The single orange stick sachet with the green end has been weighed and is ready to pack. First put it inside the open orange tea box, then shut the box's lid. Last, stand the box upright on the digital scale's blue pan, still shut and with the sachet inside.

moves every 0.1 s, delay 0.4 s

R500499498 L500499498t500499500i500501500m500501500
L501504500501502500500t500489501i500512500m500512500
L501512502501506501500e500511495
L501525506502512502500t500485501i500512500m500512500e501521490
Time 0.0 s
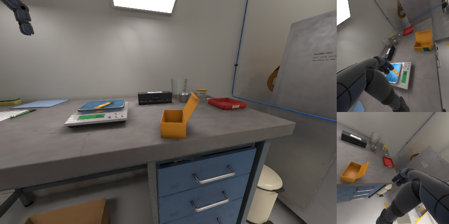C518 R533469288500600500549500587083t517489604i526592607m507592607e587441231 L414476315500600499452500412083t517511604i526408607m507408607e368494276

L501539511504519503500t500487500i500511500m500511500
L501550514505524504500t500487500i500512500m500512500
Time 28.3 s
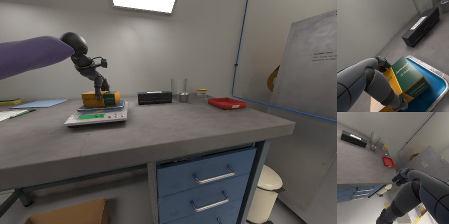C518 R533469288500600500549500587083t517489604i526592607m507592607e586441231 L426524379500600501515501401072t517502606i526415607m507415607e388501296

L501499497t500499500i500499500m500499500
Lt500502500i500498500m500498500
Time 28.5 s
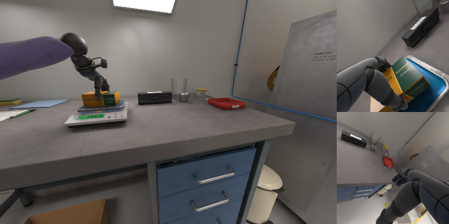C518 R533469288500600500549500587083t517489604i526592607m507592607e586441231 L426525379500600501515501401072t517502606i526415607m507415607e387501295

L500497498t500505500i500496500m500496500
L500492499t500508499i500495500m500495500
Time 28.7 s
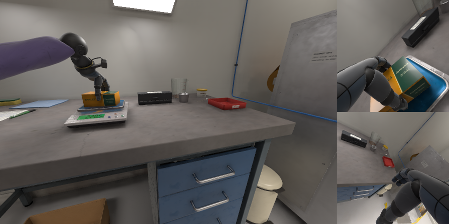C518 R533469288500600500549500587083t517489604i526592607m507592607e586441231 L426525379500600501515501401072t517502606i526415607m507415607e387501295

L500486499t500507498
L500478497
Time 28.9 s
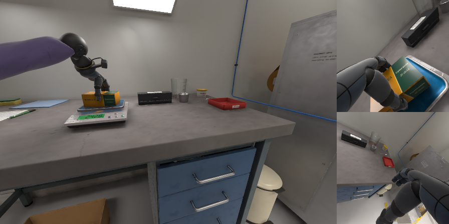C518 R533469288500600500549500587083t517489604i526592607m507592607e586441231 L427525379500600501515501401073t517502606i526413607m507413607e387501295

L500470493t500502499
L501464484
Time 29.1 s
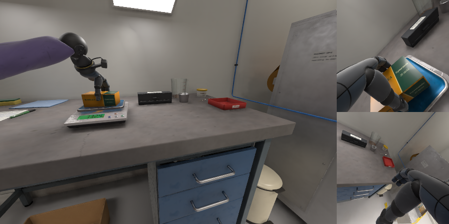C518 R533469288500600500549500587083t517489604i526592607m507592607e586441231 L426524379500600501515501401079t517506606i526411607m507411607e387501295

L502462474
L502463466
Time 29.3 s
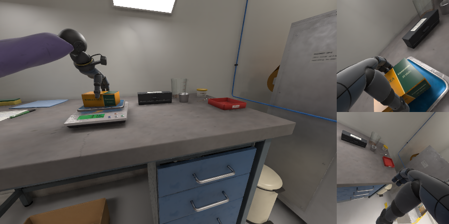C518 R533469288500600500549500587083t517489604i526592607m507592607e586441231 L426521379500600501515501401083t517510604i526408607m507408607e388501296

L502467461
L501476467
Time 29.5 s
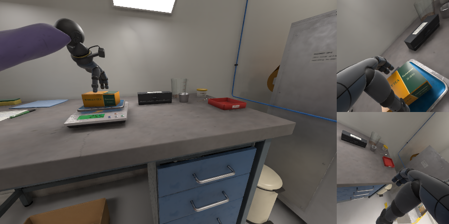C518 R533469288500600500549500587083t517489604i526592607m507592607e586441231 L426514377500600501515501401083t517511604i526408607m507408607e388499296

L501484476499500501500e493490496
L501492487
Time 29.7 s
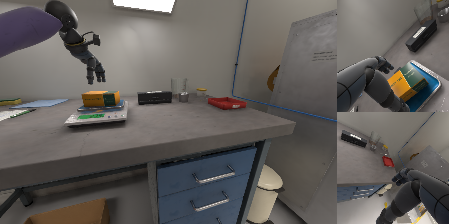C518 R533469288500600500549500587083t517489604i526592607m507592607e586441231 L427506371500600501515501401083t517511604i526408607m507408607e386496296

hold
hold
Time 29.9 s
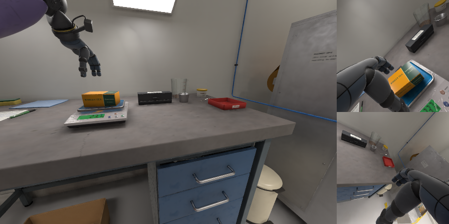C518 R533469288500600500549500587083t517489604i526592607m507592607e586441231 L427500363500600502515501401083t517511604i526408607m507408607e382493294

hold
hold
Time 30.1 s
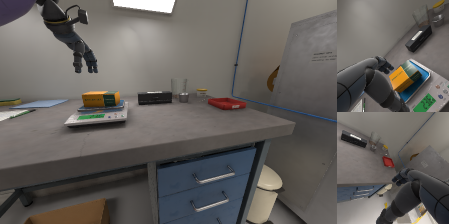C518 R533469288500600500549500587083t517489604i526592607m507592607e586441231 L428497359499600501515501401083t517511604i526408607m507408607e380491293

hold
hold
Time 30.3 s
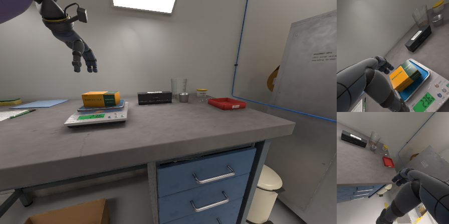C518 R533469288500600500549500587083t517489604i526592607m507592607e586441231 L428497359499600500515501401083t517511604i526408607m507408607e380490293

hold
hold
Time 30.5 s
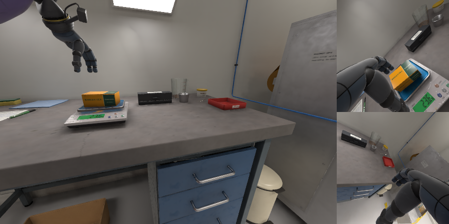C518 R533469288500600500549500587083t517489604i526592607m507592607e586441231 L428497359499600500515500401083t517511604i526408607m507408607e380490293

hold
hold
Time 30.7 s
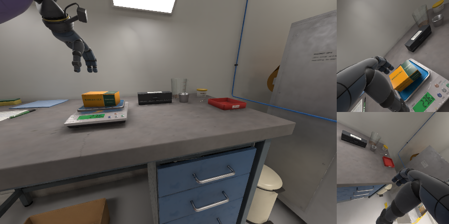C518 R533469288500600500549500587083t517489604i526592607m507592607e586441231 L428497359499600500515500401083t517511604i526408607m507408607e380490293

hold
hold
